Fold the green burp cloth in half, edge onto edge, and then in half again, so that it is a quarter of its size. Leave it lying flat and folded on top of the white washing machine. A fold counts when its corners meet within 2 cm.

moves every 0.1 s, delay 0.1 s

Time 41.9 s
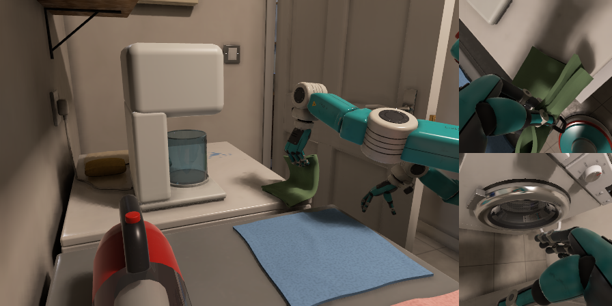C516 R603606466506600497409507541063t510492581i514569582m503570583r492570580l481569568e665592459 L540562443545585528579448532002t509477584i513465583m503466584r492472580l482470572e570534397

hold
hold
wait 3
L503500498
hold
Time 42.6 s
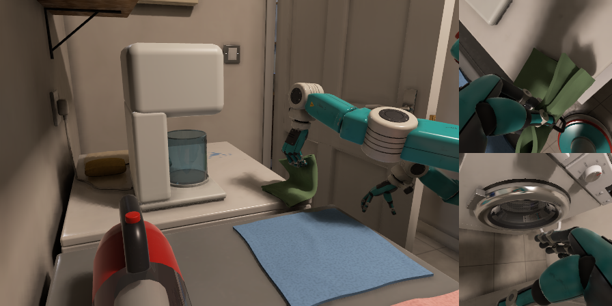C516 R603606466506600497409507541063t510492581i514569582m503570583r492570580l481569568e665592459 L539562443545585528579447532002t509477584i513465583m503466584r492472580l482470572e570534397

hold
hold
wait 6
L494502492498499502500
L487505486497499505500
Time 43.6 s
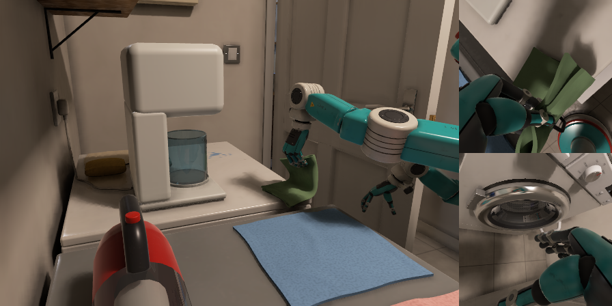C516 R603606466506600497409507541063t510492581i514569582m503570583r492570580l481569568e665592459 L538562442545585527579448533002t509477584i513465583m503466584r492472580l482470572e570534397

L485508484497499506500
L486511485497499506500
L488513488497498505500
L490513490498499505500
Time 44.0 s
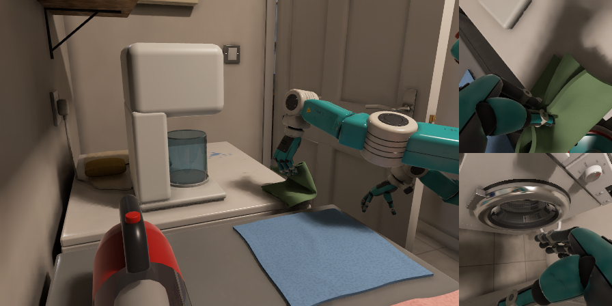C516 R603606466506600497409507541063t510492581i514569582m503570583r492570580l481569568e665592459 L531567437537590524582456537002t509477584i513465583m503466584r492472580l482470572e569536395

L492513491498499504500
L493512492499500504500
L495510494499500503500
L497508495499500502500
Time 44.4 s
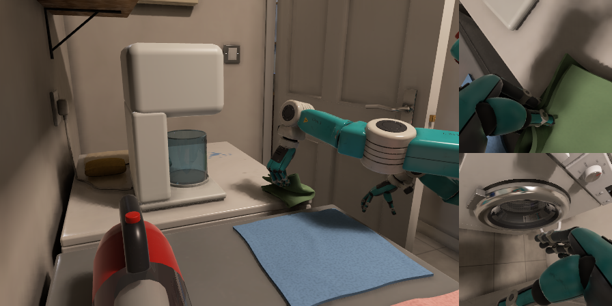C516 R603606466506600497409507541063t510492581i514569582m503570583r492570580l481569568e665592459 L528572434532592522584461538002t509477584i513465583m503466584r492472580l482470572e568538393

L499504496
hold
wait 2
Lt502480493i501508497m500505497r500498501l499498500
Lt501494498i501497500m500495499r499488502l497491502
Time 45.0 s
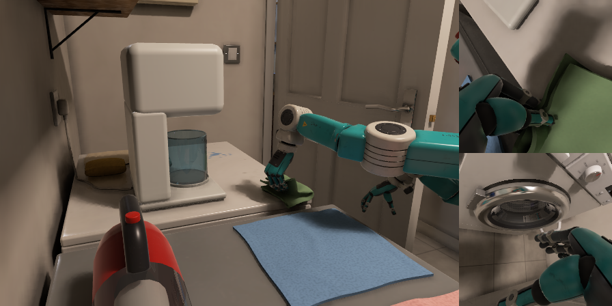C516 R603606466506600497409507541063t510492581i514569582m503570583r492570580l481569568e665592459 L526573433531592522585462538002t509477584i513465583m503466584r492472580l482470572e568540393

Lt501510499i501485500m500486499r499479501l497480501
Lt501515498i500481499m500484499r499477500l500477500
Lt501518497i500481497m500485499r500485499l502484498
Lt500510499i500491499r501492499l503493499
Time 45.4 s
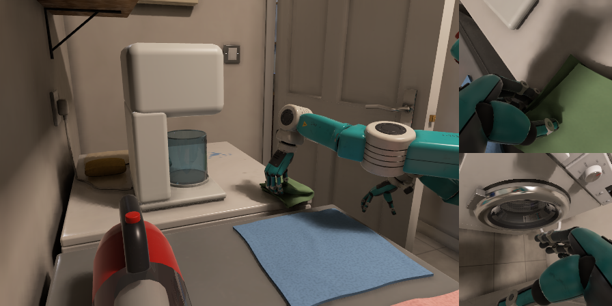C516 R603606466506600497409507541063t510492581i514569582m503570583r492570580l481569568e665592459 L526573433531592522585462538025t510486583i514451583m502452583r490450582l480449574e568539393

Li500498500m500496500l501497499
Lr501499499
Lt500499500
hold
L500500498500500502500
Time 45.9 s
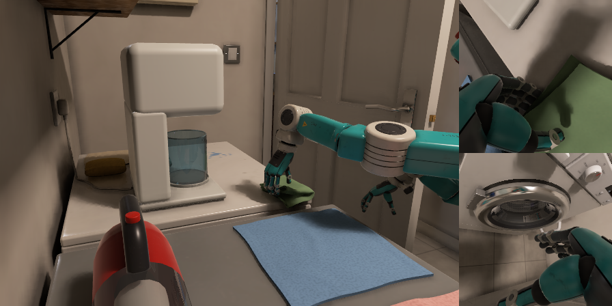C516 R603606466506600497409507541063t510492581i514569582m503570583r492570580l481569568e665592459 L526573433531592522585462538036t510492582i514446583m502446583r492446580l481444572e568539393

L498500497498500504500
L496499495497500506500
L494499494497500508500
L494497494496500510500
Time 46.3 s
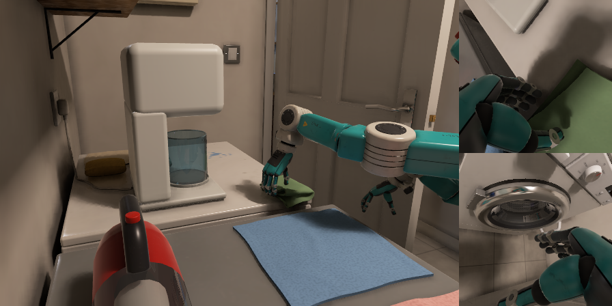C516 R603606466506600497409507541063t510492581i514569582m503570583r492570580l481569568e665592459 L524573432524595518587471539036t510492582i514446583m502446583r492446580l481444572e568540392

L496495496494500511500e501496499
L500490498493500511500e501492500
L504484500493500511500
L514483505492499511500
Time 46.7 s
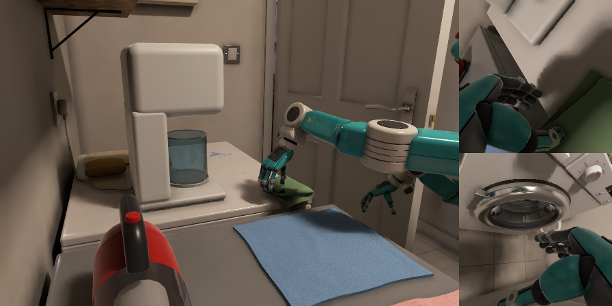C516 R603606466506600497409507541063t510492581i514569582m503570583r492570580l481569568e665593459 L522571431510599510590487541036t510492582i514446583m502446583r492446580l481444572e567538391

L527486512490499511500
L528492512492499508500
L516496506
hold
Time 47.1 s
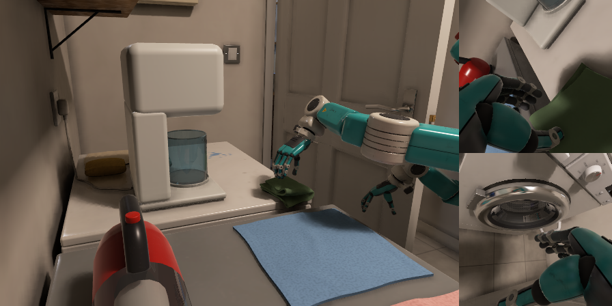C516 R603606466506600497409507541063t510492581i514569582m503570583r492570580l481569568e665593459 L531566435496600499590504543036t510492582i514446583m502446583r492446580l481444572e568535393

L501500499500500500500
hold
L503501500500504500500
L506503503500510499500
